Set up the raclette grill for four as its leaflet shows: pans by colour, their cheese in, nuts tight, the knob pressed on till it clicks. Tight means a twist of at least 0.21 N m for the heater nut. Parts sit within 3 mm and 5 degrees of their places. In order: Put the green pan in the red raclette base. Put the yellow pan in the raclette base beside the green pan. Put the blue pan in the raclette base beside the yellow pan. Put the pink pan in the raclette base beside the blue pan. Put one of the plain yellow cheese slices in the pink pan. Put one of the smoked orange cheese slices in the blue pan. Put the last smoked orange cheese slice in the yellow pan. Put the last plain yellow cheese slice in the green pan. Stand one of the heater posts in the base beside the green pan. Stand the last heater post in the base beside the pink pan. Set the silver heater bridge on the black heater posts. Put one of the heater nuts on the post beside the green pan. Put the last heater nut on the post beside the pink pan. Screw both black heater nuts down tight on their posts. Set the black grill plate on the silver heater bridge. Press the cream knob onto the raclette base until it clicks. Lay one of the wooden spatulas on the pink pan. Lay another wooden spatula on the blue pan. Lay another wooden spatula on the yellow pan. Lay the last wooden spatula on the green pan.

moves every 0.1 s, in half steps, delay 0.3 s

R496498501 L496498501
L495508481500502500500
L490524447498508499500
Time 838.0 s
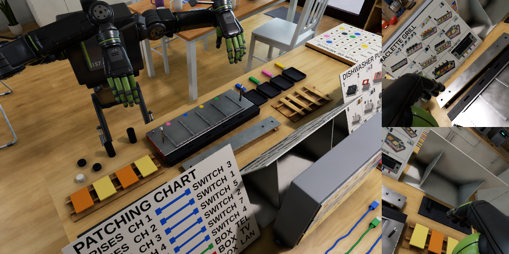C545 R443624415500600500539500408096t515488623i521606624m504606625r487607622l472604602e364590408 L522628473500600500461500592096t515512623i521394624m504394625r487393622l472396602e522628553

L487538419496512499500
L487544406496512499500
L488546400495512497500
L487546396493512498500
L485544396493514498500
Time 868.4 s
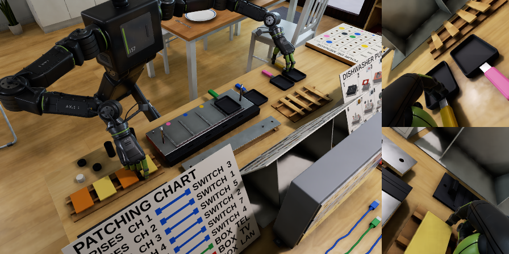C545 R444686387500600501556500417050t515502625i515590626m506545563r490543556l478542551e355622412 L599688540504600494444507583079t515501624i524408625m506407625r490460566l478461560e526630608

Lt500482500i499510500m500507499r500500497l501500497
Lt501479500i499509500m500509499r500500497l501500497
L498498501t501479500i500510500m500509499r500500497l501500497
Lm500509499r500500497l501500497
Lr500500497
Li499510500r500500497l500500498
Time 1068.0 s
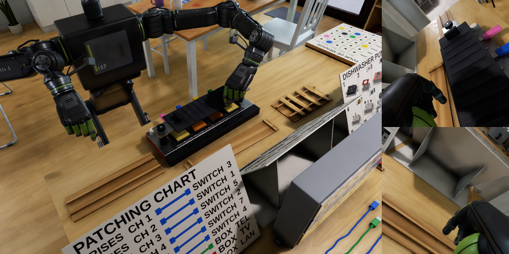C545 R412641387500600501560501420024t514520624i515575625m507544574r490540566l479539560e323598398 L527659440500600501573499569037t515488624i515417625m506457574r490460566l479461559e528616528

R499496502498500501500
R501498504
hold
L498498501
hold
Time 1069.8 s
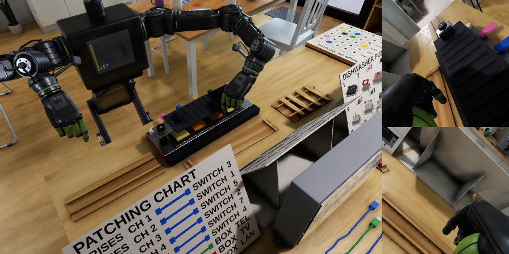C545 R410639386500600501567500426024t514520624i515575625m507544574r490540566l479539560e318602404 L528662437500600500579499562037t515488624i515417625m506457574r490460566l479461559e532618521

B505557494
B505560493
B505561493
B505561493
B505558493
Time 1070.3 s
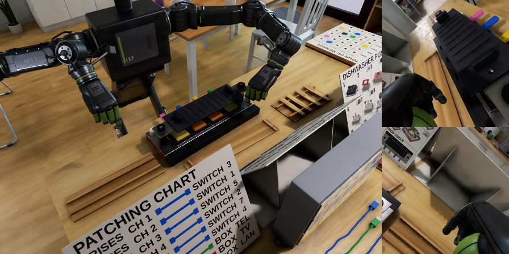C545 R433639398500600500566500425024t514520624i515575625m507544574r490540566l479539560e339602417 L552662447500600500580500560037t515488624i515417625m506457574r490460566l479461559e555618530

B505556493
L496496499 B505551494
B504544495
B503535496
L491496498499502498500 B502527497
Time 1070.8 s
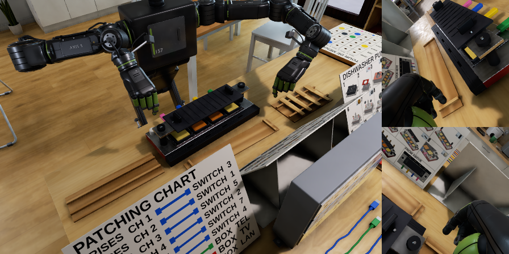C545 R459639412500600500564500423024t514520624i515575625m507544574r490540566l479539560e365602434 L579662458500600500582500558037t515488624i515417625m506457574r490460566l479461559e584618541

B501516498
L494496500 B500507499
hold
hold
hold
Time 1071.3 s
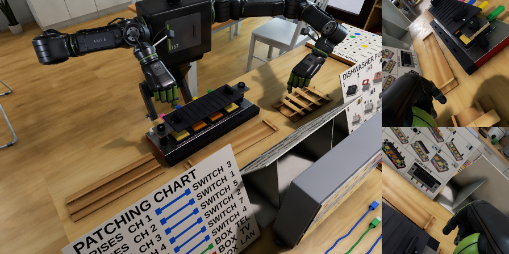C545 R471639419500600500563500422024t514520624i515575625m507544574r490540566l479539560e379602442 L592662463500600500583500556037t515488624i515417625m506457574r490460566l479461559e600617546

hold
hold
hold
hold
hold
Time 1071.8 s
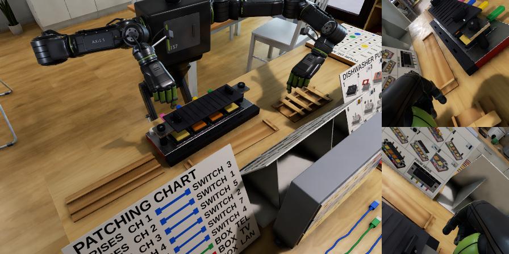C545 R471639418500600500563500422024t514520624i515575625m507544574r490540566l479539560e379602442 L591662462500600500583500556037t515488624i515417625m506457574r490460566l479461559e600618546

R524484496505500503500 L498524499t500495501i500505500
R555468489508500506500t501503500i500497500m500500499r500500499l500500499 L497550497500498500500t500489501i500511500
R583456486513502511500m500500501r500499500l500499500 L499564496t500496500i501503500
R597450484516502512500m500500499r500500499l500500499 L499558498t500489498i501510498m500500498r500500498l500500498
R599444484516502512500t500503500i500497500m500500501r500500501l500500501 L498534501t500500499i500502500m501500500r499500500l500501500
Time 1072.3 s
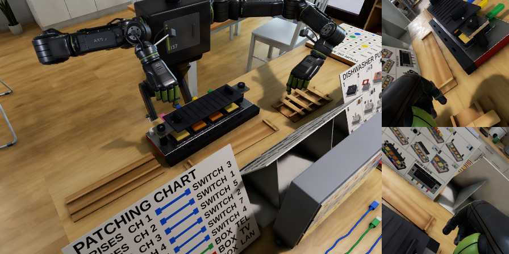C545 R474637418499600503563503422024t514520624i515574625m507544574r490540566l479539560e382601441 L591666462500600500583500556033t515486624i515420626m506457574r490460566l479461559e600618546

R597440483515502510500t500502500m500500499r500501500l500500499e627448489 Lt500493499i500510499m500500499r500500499l500500499
R592440482513502511500t500503500i500496500m500500501r500500501l500500501 Lt499500501i499501501m500500501r500500501l500500501
R590442480513502511500m499500500r500500499l500500499 Lt500494499i500506499m499500500r500499500
R573456485513500509500m500500499r500500498 Lt500501501i500498501m500500501r500500501
R551470489508500506500m500500501r499500500l501500500 Li500498500
